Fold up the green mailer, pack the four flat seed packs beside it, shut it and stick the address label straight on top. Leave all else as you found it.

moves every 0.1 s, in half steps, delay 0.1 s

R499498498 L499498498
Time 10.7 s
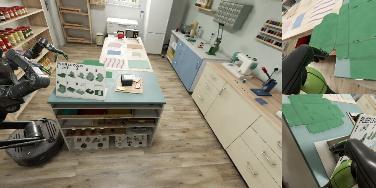C538 R308663490499600500578500563096t515488623i521606624m504606625r487607622l472604602e348634431 L304675582500600500422500437096t515512623i521394624m504394625r487393622l472396602e229670592

R499500498
Re503496500 L499500498e497498500
Re504490499 Le494494502
Re506484500 Le491490502
Re507482502 Le490488503
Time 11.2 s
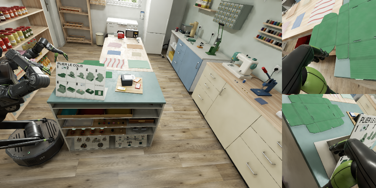C538 R308663490500600500578500563096t515488623i521606624m504606625r487607622l472604602e349632431 L304675582500600500422500437096t515512623i521394624m504394625r487393622l472396602e228669592

Re508478503 Le488484502
Re508478503 Le487484503
Re508478503 Le488484502
Re508478503 Le488484502
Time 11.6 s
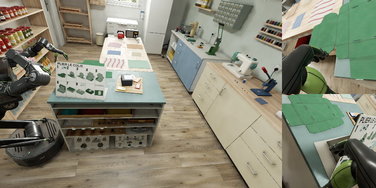C538 R308663490500600500578500563096t515488623i521606624m504606625r487607622l472604602e351628431 L304675582500600500422500437096t515512623i521394624m504394625r487393622l472396602e225665593

Re507478505 Le488484502
Re505482503 Le490486501
Re505486503 L499496498e493488501
R499496498
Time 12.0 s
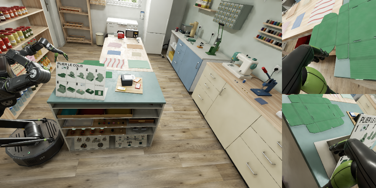C538 R308664490500600500578500563096t515488623i521606624m504606625r487607622l472604602e352623432 L304675582500600500422500437096t515512623i521394624m504394625r487393622l472396602e223662593

hold
hold
hold
hold
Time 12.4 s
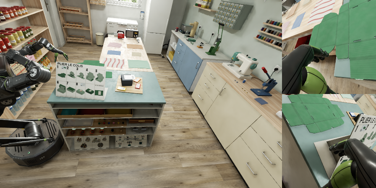C538 R308663490500600500578500563096t515488623i521606624m504606625r487607622l472604602e352623432 L304675582500600500422500437096t515512623i521394624m504394625r487393622l472396602e223662593

hold
Re500496500 Le497496500
R497494497
R499488496e500490500 L497498497e497496500
R500484497e501486502 L497500497e494494500
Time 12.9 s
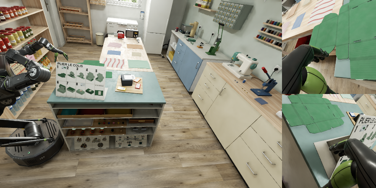C538 R308662490500600500578500563096t515488623i521606624m504606625r487607622l472604602e352622432 L304675582500600500422500437096t515512623i521394624m504394625r487393622l472396602e223661593

R499478498e501480502 Le493490501
R499474498e500476500 Le492488499
R499468498e500470500 Le492484499
R499464498e500466500 L499500498e489482499
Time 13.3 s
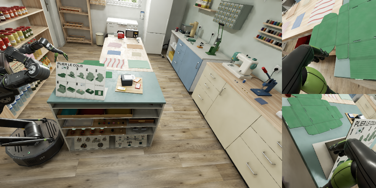C538 R308657490499600500578500563096t515488623i521606624m504606625r487607622l472604602e352616432 L304675582500600500422500437096t515512623i521394624m504394625r487393622l472396602e221658593

R499462498e500462500 Le489482499
R499460498e500460500 Le489480499
R499458498e500460500 Le489478499
R499458498e500462500 Le490480498
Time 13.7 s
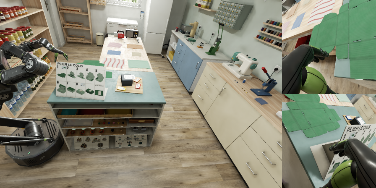C538 R308648490499600500578500563096t515488623i521606624m504606625r487607622l472604602e352608432 L304675582500600500422500437096t515512623i521394624m504394625r487393622l472396602e219654593

R499456496e500462500 Le490480498
R499456496e500460500 Le490478498
R499458498e500460500 Le490476498
R499462498e500462500 Le492478497
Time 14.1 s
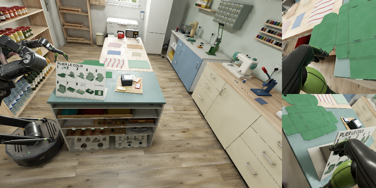C538 R308639490500600500578500563096t515488623i521606624m504606625r487607622l472604602e352599432 L304675582500600500422500437096t515512623i521394624m504394625r487393622l472396602e216649592

R499464498e501464502 Le492478497
R499468498e501468502 L499496498e492478497
R497474497e500474500 Le495484497
R497478497e500478500 L499496498e496488498
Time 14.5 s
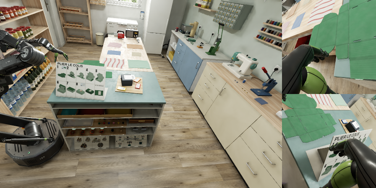C538 R308632490499600500578501563096t515488623i521606624m504606625r487607622l472604602e352591433 L304675582500600500422500437096t515512623i521394624m504394625r487393622l472396602e215644592

R499482496
R500486497e502490499 Le499492498
hold
hold
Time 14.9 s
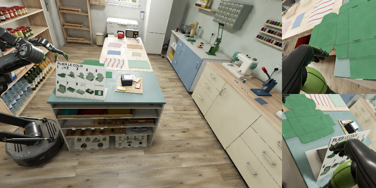C538 R308629490499600500578500563096t515488623i521606624m504606625r487607622l472604602e352589432 L305674582500600500422500437096t515512623i521394624m504394625r487393622l472396602e214643591

hold
hold
hold
hold
B499505495
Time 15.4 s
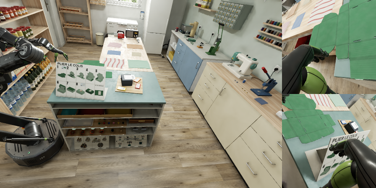C538 R308629490499600500578500563096t515488623i521606624m504606625r487607622l472604602e352589432 L304675582500600500422500437096t515512623i521394624m504394625r487393622l472396602e214643591

B498513486
B497524476
B496534467
B495542458
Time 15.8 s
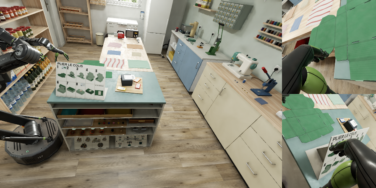C538 R303630491499600500582500557096t515488623i521606624m504606625r487607622l472604602e343588432 L306675583500600500418500442096t515512623i521394624m504394625r487393622l472396602e215643600

B494548451
B494554446
B494557442
B494558440
